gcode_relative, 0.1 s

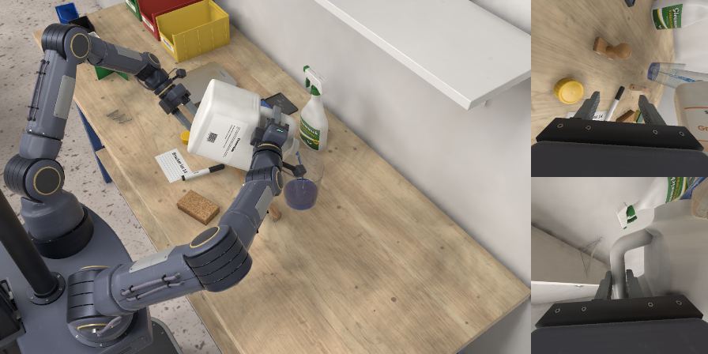R 628 -19 320, 64 77 0, -32 27 -91, 24. L 546 293 98, 29 -71 -64, 24 -60 76, 70. Camera 70 -844 1218, 36 56 -75, 83 -55 -1

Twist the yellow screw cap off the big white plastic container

T1 G91 G1 X0.0 Y0.0 Z0.0 A0.0 B0.0 C0.0 S0.0
